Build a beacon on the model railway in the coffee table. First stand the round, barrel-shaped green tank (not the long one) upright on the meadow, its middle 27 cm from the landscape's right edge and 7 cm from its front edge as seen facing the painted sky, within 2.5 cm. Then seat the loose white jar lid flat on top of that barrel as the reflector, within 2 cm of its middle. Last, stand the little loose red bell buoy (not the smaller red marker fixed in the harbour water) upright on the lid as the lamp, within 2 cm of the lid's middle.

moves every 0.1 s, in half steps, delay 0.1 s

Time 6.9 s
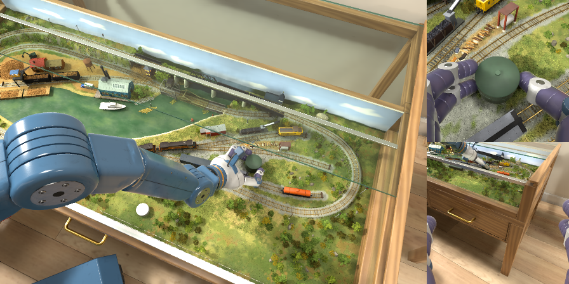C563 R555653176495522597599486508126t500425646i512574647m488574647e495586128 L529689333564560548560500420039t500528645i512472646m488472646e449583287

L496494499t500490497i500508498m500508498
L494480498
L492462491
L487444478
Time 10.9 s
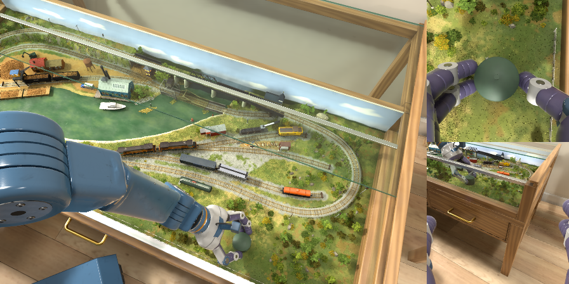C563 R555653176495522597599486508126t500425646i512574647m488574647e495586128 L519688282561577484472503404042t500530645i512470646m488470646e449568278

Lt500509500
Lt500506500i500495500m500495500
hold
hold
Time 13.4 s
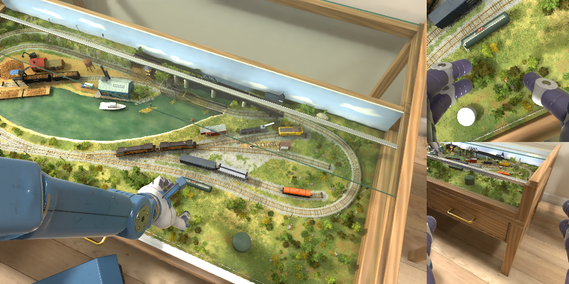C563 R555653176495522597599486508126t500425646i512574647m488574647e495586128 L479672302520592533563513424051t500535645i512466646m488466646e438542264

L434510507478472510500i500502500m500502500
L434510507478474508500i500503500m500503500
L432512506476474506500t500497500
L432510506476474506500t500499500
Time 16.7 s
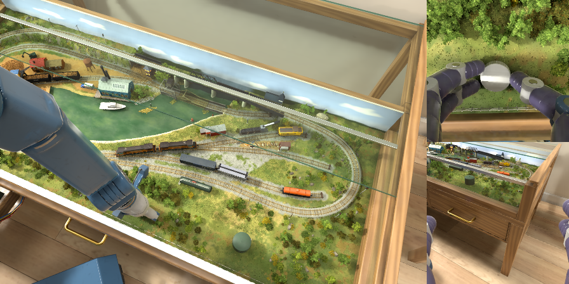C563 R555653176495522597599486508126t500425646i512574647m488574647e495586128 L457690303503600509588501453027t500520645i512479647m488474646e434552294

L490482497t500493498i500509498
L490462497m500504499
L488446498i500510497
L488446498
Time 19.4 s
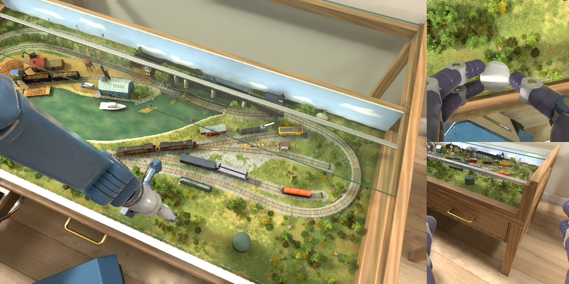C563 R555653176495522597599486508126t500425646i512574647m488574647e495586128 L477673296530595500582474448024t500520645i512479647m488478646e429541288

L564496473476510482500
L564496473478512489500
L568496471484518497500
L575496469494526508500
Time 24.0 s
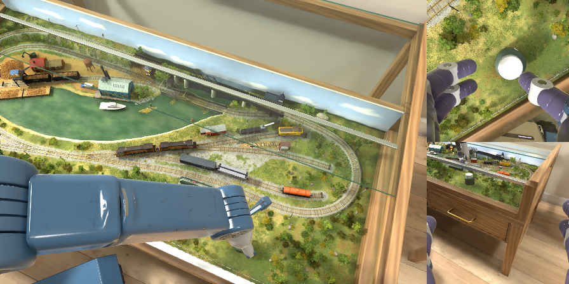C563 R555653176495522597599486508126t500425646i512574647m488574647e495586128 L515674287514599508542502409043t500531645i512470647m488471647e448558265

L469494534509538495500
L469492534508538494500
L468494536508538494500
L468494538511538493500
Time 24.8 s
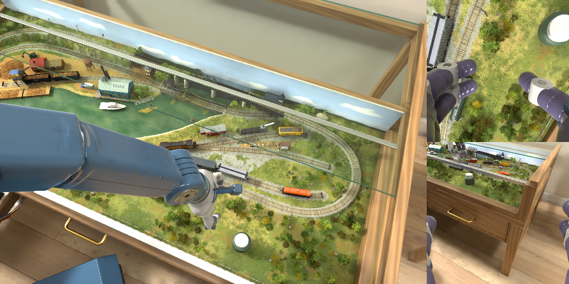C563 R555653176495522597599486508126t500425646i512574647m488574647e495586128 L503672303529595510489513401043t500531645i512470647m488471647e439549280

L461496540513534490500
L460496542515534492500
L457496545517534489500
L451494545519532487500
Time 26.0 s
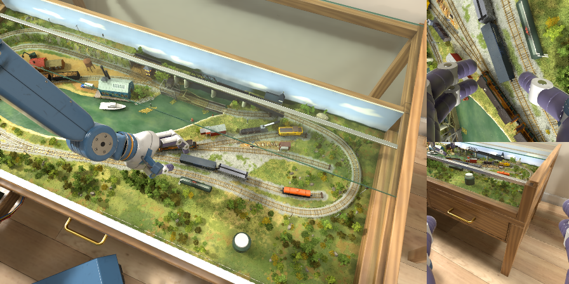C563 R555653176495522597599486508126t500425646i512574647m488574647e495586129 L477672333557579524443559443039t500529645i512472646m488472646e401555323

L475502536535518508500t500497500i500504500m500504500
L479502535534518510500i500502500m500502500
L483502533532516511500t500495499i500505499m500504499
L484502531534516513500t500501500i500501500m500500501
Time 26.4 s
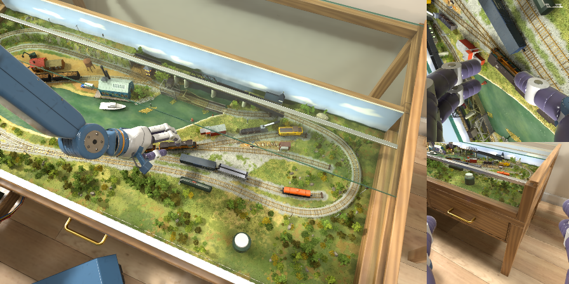C563 R555653176495522597599486508126t500425646i512574647m488574647e495586128 L473673340556575535433566468033t500525645i512476647m488476646e398559326

L487502528532518514500t500498500i500503500m500502500
L488502527531518516500t500497501i500504501m500503501
L488502527531516516500m500505500
L491502526531516516500t500496501i500505500m500505500
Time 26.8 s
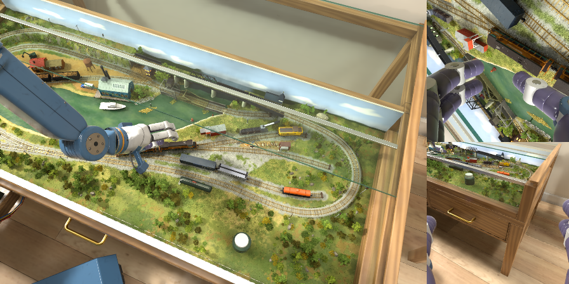C563 R555653176495522597599486508126t500425646i512574647m488574647e495586128 L471674346554571545423563492027t500523645i512479647m488478647e401561326

L492504525530516517500t500495500i500506500m500506500
L492502525531516519500t500495500i500506500m500505500
L494504523529516519500t500494500i500505500m500505500
L496502517523514514500t500498499i500502499m500502499
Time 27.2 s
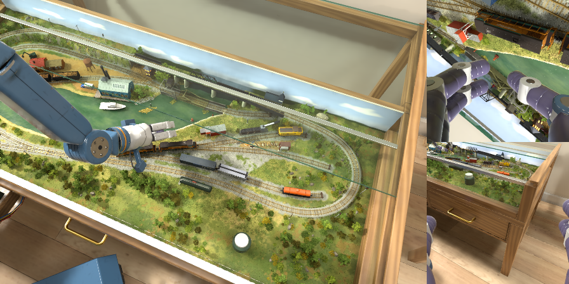C563 R555653176495522597599486508126t500425646i512574647m488574647e495586128 L470675352551567554416552515015t500517646i512485647m488484647e405562325

L494502513515508510500t500495498i500504498m500504498
L495498509509504505500t500498499i500502499m500502499
Lt500495499i500504499m500503499
Lt500494498i500505499m500505499
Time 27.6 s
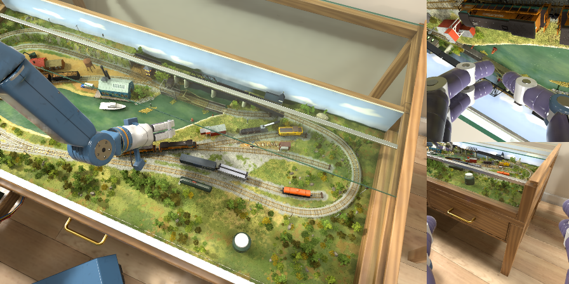C563 R555653176495522597599486508126t500425646i512574647m488574647e495586128 L470676354551564558414545525007t500513644i512489646m488488645e407563324

L496498499t500494498i500505499
L497500500t500503501i500497501m500497501
L502510510505496497500t500505503m500497502
L510524519511494491500t500507503i500493502m500495502
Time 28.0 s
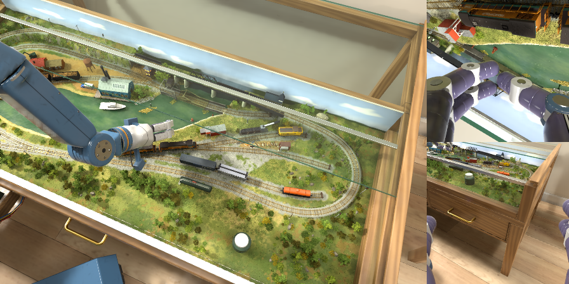C563 R555653176495522597599486508126t500425646i512574647m488574647e495586128 L471676354550564558414545525002t500510644i512491645m488490645e409564324

L521532528513494487500t500504501i500496501
L527534533513496487500
L528526532511498491500
L527522530507498495500
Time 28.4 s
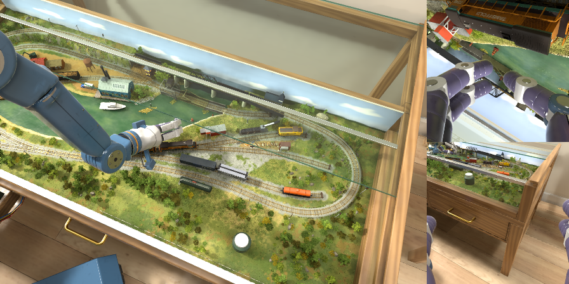C563 R555653176495522597599486508126t500425646i512574647m488574647e495586128 L476683361553554565417550526011t500515645i512487647m488486647e422574319

L526518532505500497500
L522518529503500497500
L518514525
L515512520
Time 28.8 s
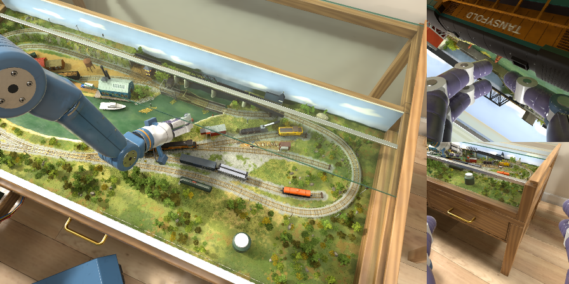C563 R555653176495522597599486508126t500425646i512574647m488574647e495586128 L482688367554551567418551527012t500515645i512486647m488486647e426580317

L511508515
L507508511
L505506509
L505504509
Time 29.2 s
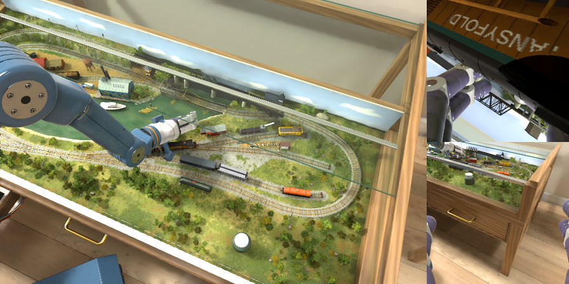C563 R555653176495522597599486508126t500425646i512574647m488574647e495586128 L484690370554551567418551527011t500515645i512486647m488486647e428583317

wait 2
Lt500502501
hold
Lt500503501
L496502502
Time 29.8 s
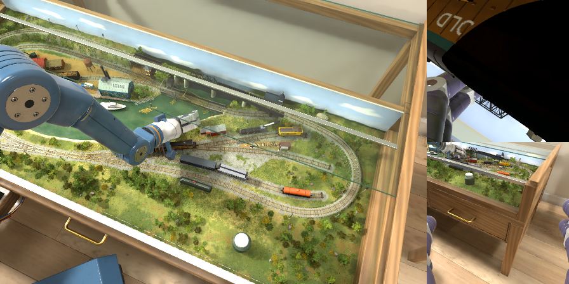C563 R555653176495522597599486508126t500425646i512574647m488574647e495586128 L485691371554551567418551527010t500514645i512486647m488486647e428584316

L497502503t500497501i500505500m500505500
hold
Lt500497501i500505500m500505500
Lt500496501i500505500m500506500
Lt500496501i500505500m500505500
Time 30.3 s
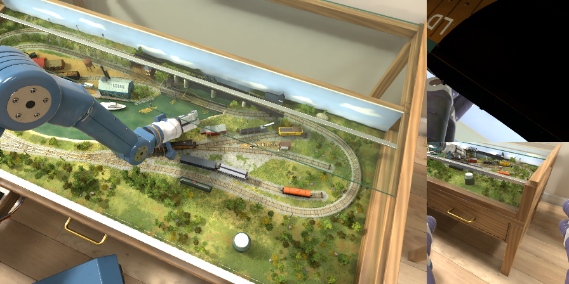C563 R555653176495522597599486508126t500425646i512574647m488574647e495586128 L485691371554551567418551527001t500509645i512491647m488491647e428584316

Lt500498499i500502499m500502499
Lt500498499i500503499m500502499
Lt500496498i500504498m500503499
hold
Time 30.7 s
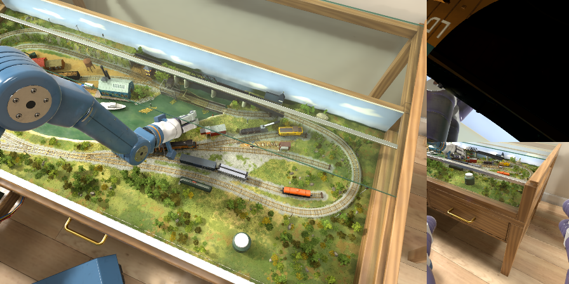C563 R555653176495522597599486508126t500425646i512574647m488574647e495586128 L485691371554551567418551527000t500507645i512493647m488495646e428584316

Lt500497499i500504499
hold
hold
hold
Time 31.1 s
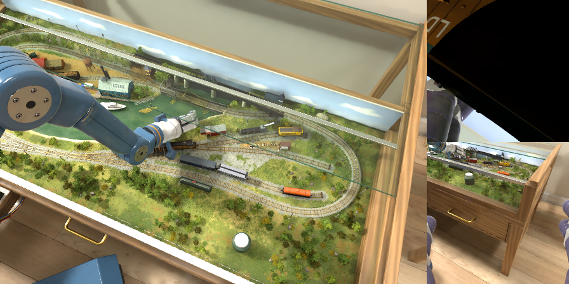C563 R555653176495522597599486508126t500425646i512574647m488574647e495586128 L485691371554551567418551527000t500506645i512493647m488496646e428584316

hold
L496498502
hold
hold
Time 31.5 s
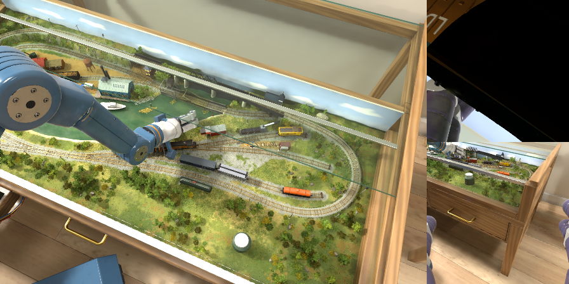C563 R555653176495522597599486508126t500425646i512574647m488574647e495586128 L485691372554551567418551527000t500506645i512493647m488496646e428584316

hold
L494492495
L489488491
L485484487
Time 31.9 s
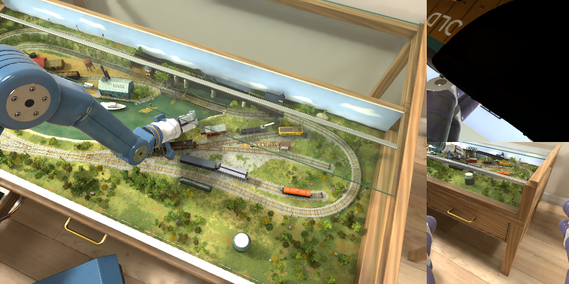C563 R555653176495522597599486508126t500425646i512574647m488574647e495586128 L485690371554551567418551527000t500506645i512494647m488496646e428583317

L478482479
L473478473
L469474469499500502500
L464470465496500505500
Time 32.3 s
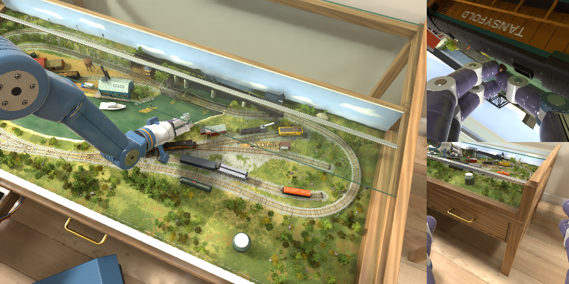C563 R555653176495522597599486508126t500425646i512574647m488574647e495586128 L480686365554552567418551527000t500506645i512494647m488496646e424577318

L463470464496500505500
L466474466495500503500
L472480474495500503500
L485488487
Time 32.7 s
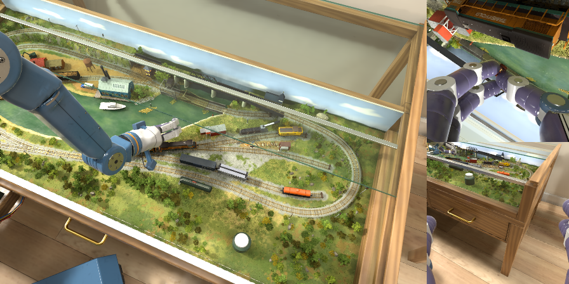C563 R555653176495522597599486508126t500425646i512574647m488574647e495586129 L473681358552556565417550525000t500506645i512494647m488496646e418570321

L493494496
hold
hold
L491486479498500499500
L485474459494500498500
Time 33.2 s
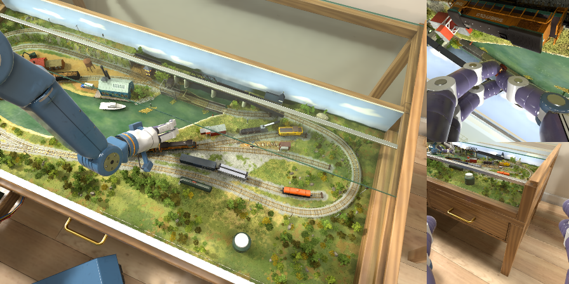C563 R555653176495522597599486508126t500425646i512574647m488574647e495586128 L473681357552556564417549525000t500506645i512494647m488496646e417569321

L484468445485504490500
L486468439476508482500
L499470429474514478500
L513474425479520482500
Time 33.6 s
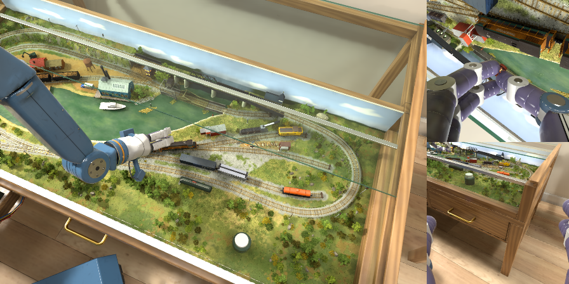C563 R555653176495522597599486508126t500425646i512574647m488574647e495586129 L471675345559559555422559521000t500506645i512494647m488496646e407563324

L526480425487530487500
L536486429495536491500
L541492432500538494500
L544494435501540496500
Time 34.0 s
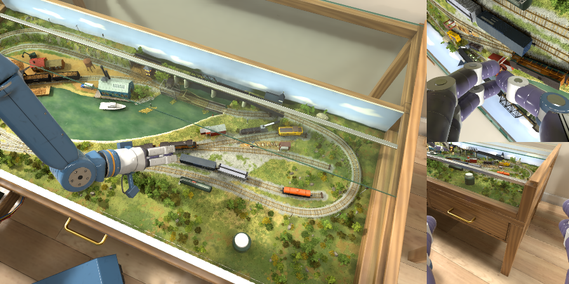C563 R555653176495522597599486508126t500425646i512574647m488574647e495586128 L478671329574557537433567531000t500506645i512494647m488496646e410561322

L543494439504540495500
L543494439505540497500
L544494441507540498500
L545494444507540498500
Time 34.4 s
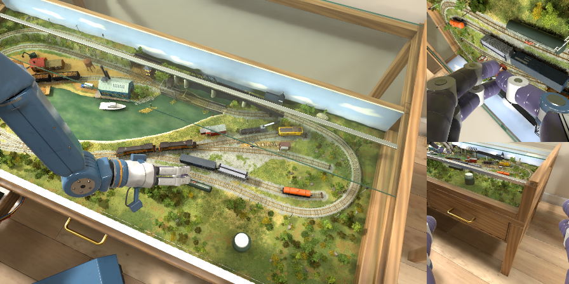C563 R555653176495522597599486508126t500425646i512574647m488574647e495586128 L488670315582554517445567550000t500506645i512494647m488496646e419560315

L543494445508538496500
L543494445510538498500
L544494448510538498500
L545494449511538496500
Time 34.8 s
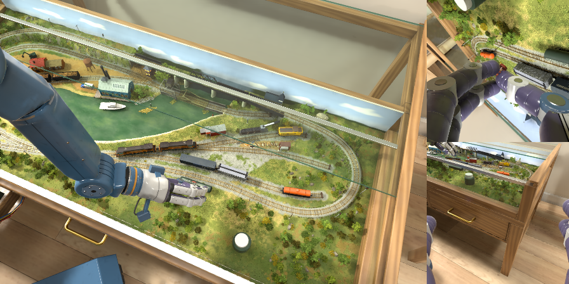C563 R555653176495522597599486508126t500425646i512574647m488574647e495586128 L498669304585553497462564567000t500506645i512494647m488496646e428559307

L545496452513536497500
L547496450513536497500
L545496452514536496500
L546496455514534496500t500498499i500505498
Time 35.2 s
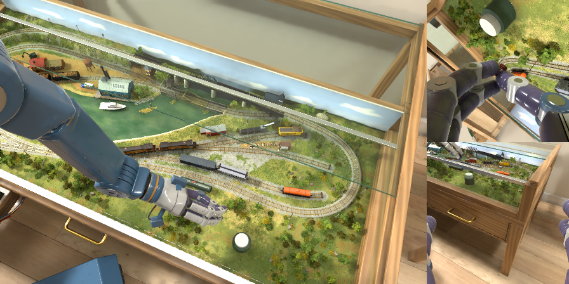C563 R555653176495522597599486508126t500425646i512574647m488574647e495586128 L508669293583552480483558580000t500506645i512494647m488496646e436560298

L543502461513530497500
L538512464510526498500
L527526473507516498500
L518534484
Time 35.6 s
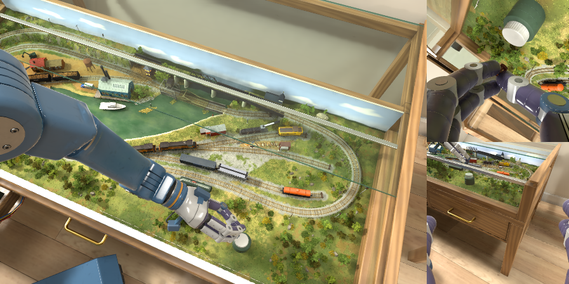C563 R555653176495522597599486508126t500425646i512574647m488574647e495586128 L517671285578553468501551586000t500507645i512495647m488496646e442564292

L509528492
L503518497
L498512499
L497510500
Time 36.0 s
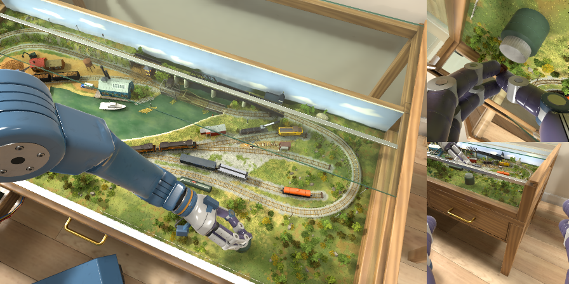C563 R555653176495522597599486508126t500425646i512574647m488574647e495586128 L519677283578553467502550586000t500507645i512495647m488496646e444569291

L497510500
L497510500
hold
L497500497
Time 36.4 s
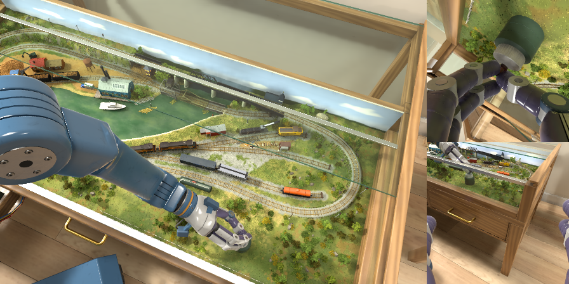C563 R555653176495522597599486508126t500425646i512574647m488574647e495586128 L519679283578553467502550586000t500507645i512495647m488496646e445571291

hold
hold
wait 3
L497498497
hold
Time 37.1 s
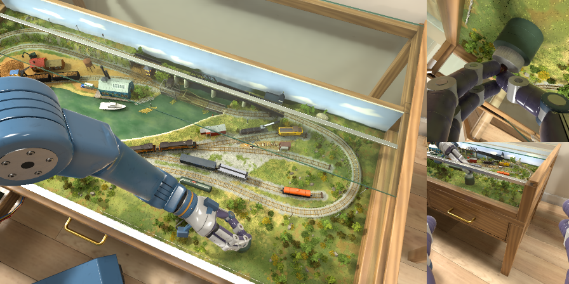C563 R555653176495522597599486508126t500425646i512574647m488574647e495586128 L519679283578553467502550587000t500507645i512495647m488496646e445571291

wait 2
L498500499
hold
L497500497
hold
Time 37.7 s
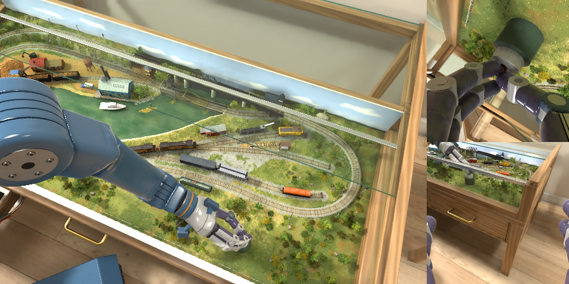C563 R555653176495522597599486508126t500425646i512574647m488574647e495586128 L519679283578553467502550586000t500507645i512494647m488496646e445571291

hold
hold
L498502499i500503499
Lt500499500i500501500m500501500
Lt500501500i500499500m500499500
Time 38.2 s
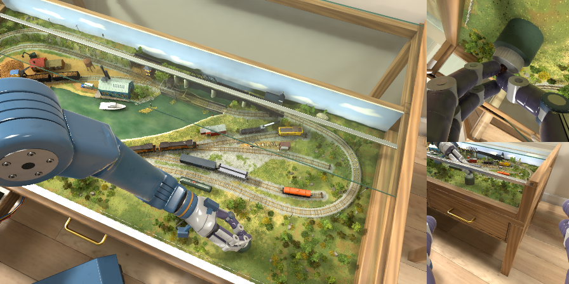C563 R555653176495522597599486508126t500425646i512574647m488574647e495586128 L519679283578553467502550586000t500507645i512494647m488496646e445571291

Lt500504500i500497500m500496500
Lt500505500i500496500m500495500
L497500497i500496500
Lt500505501
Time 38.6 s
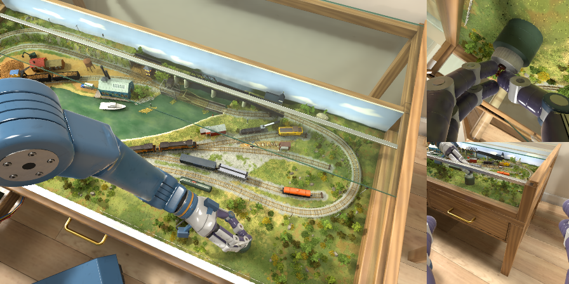C563 R555653176495522597599486508126t500425646i512574647m488574647e495586128 L519680283578553467502550586000t500508645i512491647m488493646e445571291

Lt500505501
Lt500508501i500497500m500496500
L497496500t500509502m500496500
L497490500t500513502i500495500m500493500
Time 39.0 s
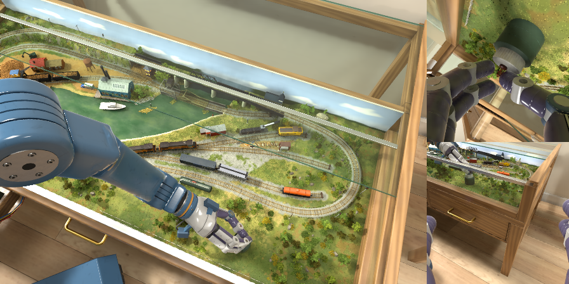C563 R555653176495522597599486508126t500425646i512574647m488574647e495586128 L519679283578553467502550587006t500512644i512488647m488489646e445571291

L496478502t500513502i500495500m500494500
L492462504500500503500t500513501i500494499m500493500
L475450518504500508500t500509500i500490500m500490501
L453446531507500516500t500502500i500493500m500492501
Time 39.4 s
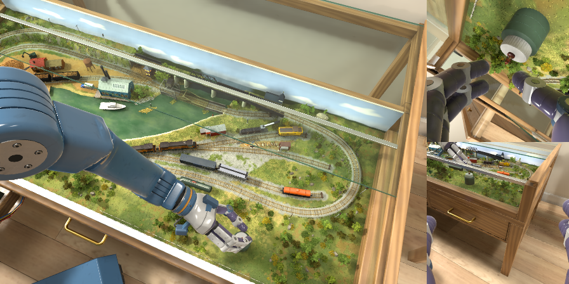C563 R556653176495522597599486508126t500425646i512574647m488574647e495586128 L517673285577556468501549587028t500526646i512481646m488481646e442564292

L435444547511500525500t500511499i500483500m500483500
L428448552514500530500t500503500i500493500m500493500
L436460545512500526500t500513500i500484500m500485500
L452472533509500521500m500489500
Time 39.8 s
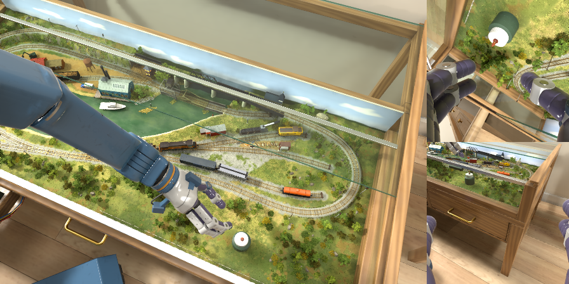C563 R555653176495522597599486508126t500425646i512574647m488574647e495586129 L504663294566570473493542591049t500534646i512468647m488468647e427549300

L473486519i500491500
hold
L496500499
hold
